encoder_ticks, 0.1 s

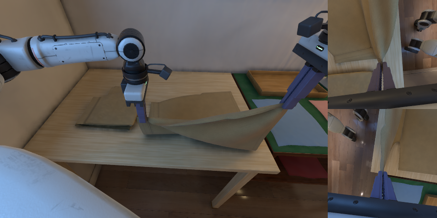R joints 114 15 -108 61 -65 92 -75, 566 -120 1055, 0 0 -100, 89 45 0, 3. L joints 92 61 -90 114 91 -91 -10, 413 272 934, 0 0 -100, -90 -44 0, 5. Torso joints 356. Base. Head 29 45. Camera 142 39 1327, 62 34 -70, 48 -88 0
3341,2224,817,2737,1310,3094,1196,3,3091,2741,1028,3350,3088,1011,1932,5,356,0,0,2048,2372,2558

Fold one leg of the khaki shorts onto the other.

3356,2259,804,2769,1317,3090,1210,6,3116,2707,1004,3333,3097,1020,1928,0,352,0,0,2068,2372,2558
